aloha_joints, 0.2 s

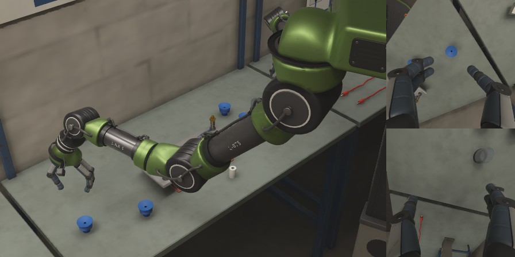R joints 52 45 35 -32 -105 -54, 393 -717 162, 0 0 -100, 100 0 0, 126, tips 0 -75 146, 12 74 147, -12 74 147. L joints -4 35 61 -18 -64 -149, 726 198 204, -6 -2 -100, 92 39 -6, 64, tips 0 41 145, 12 -40 147, -12 -40 147. Torso joints 776. Base. Camera -142 1070 1284, 38 -70 -60, -89 -46 -2
[-0.073, 0.617, 1.061, -0.307, -1.114, -2.609, 0.51, 0.000, 0.041, 0.145, 0.012, -0.040, 0.147, -0.012, -0.040, 0.147, 0.916, 0.790, 0.614, -0.555, -1.833, -0.944, 1.00, 0.000, -0.075, 0.146, 0.012, 0.074, 0.147, -0.012, 0.074, 0.147, 0.776, 0.000, 0.000, 0.000]

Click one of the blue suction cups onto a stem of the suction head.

[-0.073, 0.620, 1.041, -0.310, -1.098, -2.603, 0.51, 0.000, 0.041, 0.146, 0.012, -0.040, 0.147, -0.012, -0.040, 0.147, 0.916, 0.797, 0.585, -0.552, -1.814, -0.932, 1.00, 0.000, -0.075, 0.146, 0.012, 0.074, 0.147, -0.012, 0.074, 0.147, 0.751, 0.000, 0.000, 0.000]
